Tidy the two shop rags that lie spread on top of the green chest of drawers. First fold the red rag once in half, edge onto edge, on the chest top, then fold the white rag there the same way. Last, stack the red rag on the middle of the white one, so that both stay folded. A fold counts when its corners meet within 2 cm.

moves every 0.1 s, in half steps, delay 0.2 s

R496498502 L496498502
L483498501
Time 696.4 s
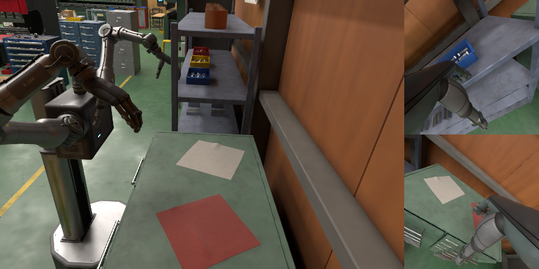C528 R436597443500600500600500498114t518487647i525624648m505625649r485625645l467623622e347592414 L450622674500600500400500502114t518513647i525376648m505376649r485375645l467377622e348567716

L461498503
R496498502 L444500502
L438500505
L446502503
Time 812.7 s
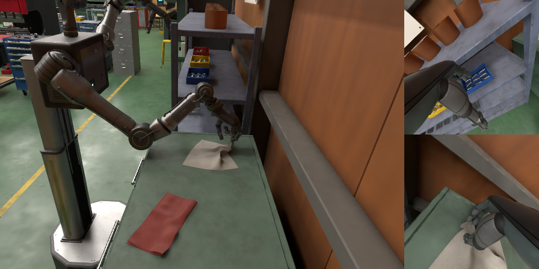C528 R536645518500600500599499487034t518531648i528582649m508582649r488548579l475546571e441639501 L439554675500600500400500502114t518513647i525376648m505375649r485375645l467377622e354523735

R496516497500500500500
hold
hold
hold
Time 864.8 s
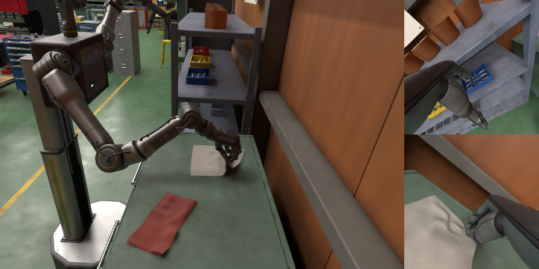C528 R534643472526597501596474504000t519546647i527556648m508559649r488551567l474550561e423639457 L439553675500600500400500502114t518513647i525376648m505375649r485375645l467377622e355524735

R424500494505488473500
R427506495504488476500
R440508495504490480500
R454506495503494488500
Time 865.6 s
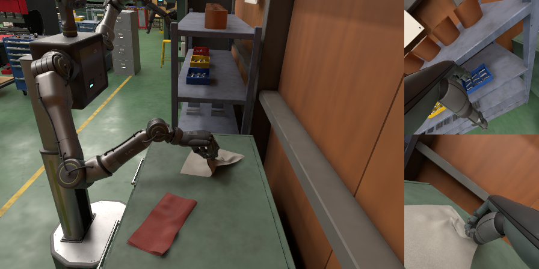C528 R516642471549587507586451514000t519546647i527556648m508559649r488551567l474550561e395647441 L439553674500600500400500502114t518513647i525376648m505375649r485375645l467377622e354523735

hold
hold
R486502498499502498500
R475506498501504497500
R461512496500506496500
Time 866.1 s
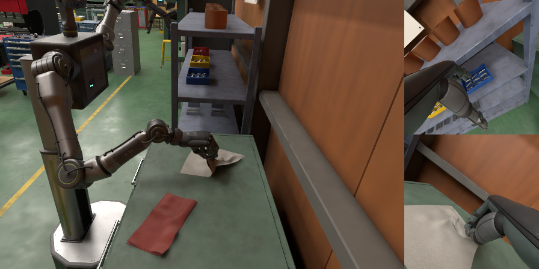C528 R515643471549587508586451514000t519546647i527556648m508559649r488551567l474550561e394648441 L439554675500600500400500502114t518513647i525376648m505375649r485375645l467377622e354523735

R452516496501506493500
R446520494500508491500
R445522495500508491500
R447520496500508491500
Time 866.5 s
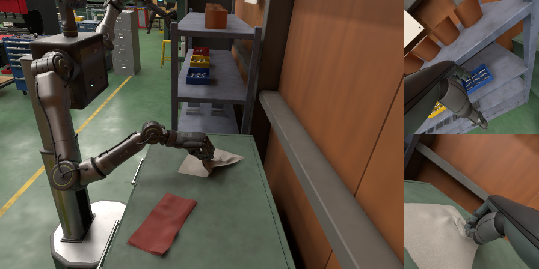C528 R511644471551586507585449511000t519546647i527556648m508559649r488551567l474550561e388650440 L439554675500600500400500502114t518513647i525376648m505375649r485375645l467377622e355523735

R450520497501508493500
R460516499501506493500
R471512498
R482506500501502497500
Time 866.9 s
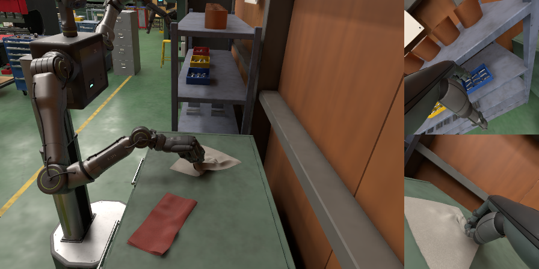C528 R502648470555583504583444507000t519546647i527556648m508559649r488551567l474550561e377653439 L439554675500600500400500502114t518513647i525376648m505375649r485375645l467377622e355523735

hold
hold
hold
hold
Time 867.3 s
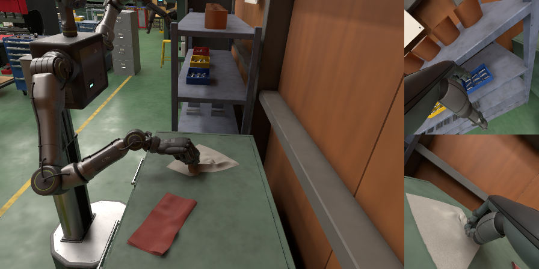C528 R499649470557582504582443505000t519546647i527556648m508559649r488551567l474550561e372655440 L439554675500600500400500502114t518513647i525376648m505375649r485375645l467377622e354523735

R506490495500502504500
R516482488499506507500
R534472478500510513500
R545468470500512518500
R554468464499516522500
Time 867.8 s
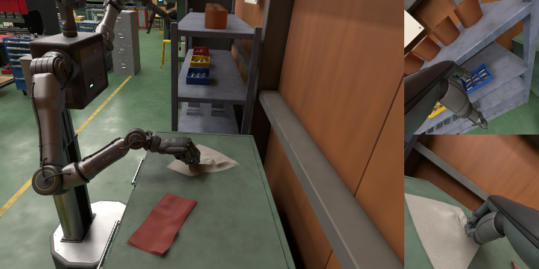C528 R500649469556583503583444504000t519546647i527556648m508559649r488551567l474550561e374654439 L439554675500600500400500502114t518513647i525376648m505375649r485375645l467377622e354523735

R557472462499518522500
R559480461500520524500
R561488460500520524500
R564494463500518524500
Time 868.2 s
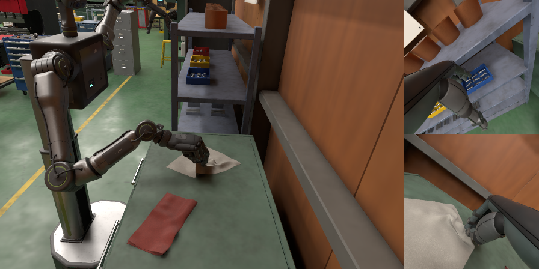C528 R508644463546589499589454497000t519547647i527556648m508559649r488551567l474550561e388648438 L439554675500600500400500502114t518513647i525376648m505375649r485375645l467377622e354523735

R566498467501514522500
R570500476500506520500
R569502483501500515500
R571502491501494511500
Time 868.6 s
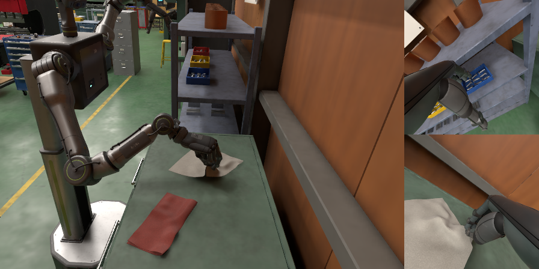C528 R518643457533594496594467487000t519547647i527557648m508559649r488551567l474550561e404643442 L439554675500600500400500502114t518513647i525376648m505375649r485375645l467377622e355523735

R570504498501490506500
R567502506500486504500
R561502511498486501500
R547500515499486498500
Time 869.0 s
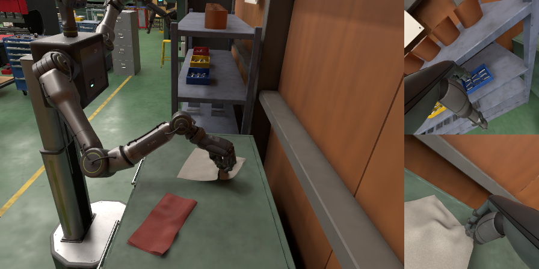C528 R530644455525597498596475489000t519547647i527557648m508559649r488551567l474550561e416637446 L439554674500600500400500502114t518513647i525376648m505375649r485375645l467377622e355523735

R533500513499490498500
R517498508
hold
hold
